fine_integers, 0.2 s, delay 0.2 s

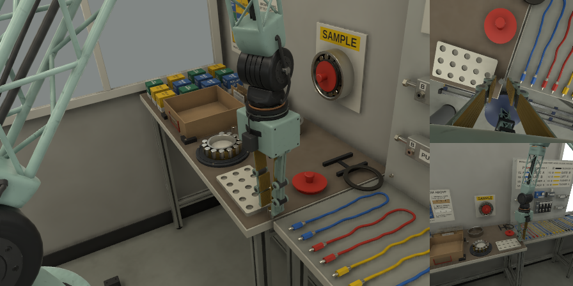R 560 217 50, 0 0 -100, 18 -98 0, 33. Camera 197 -421 646, 30 81 -50, 91 -40 -11
56012,21736,4977,31267,2758,-47,3267

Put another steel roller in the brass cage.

56010,21733,4477,31275,2763,-7,3271
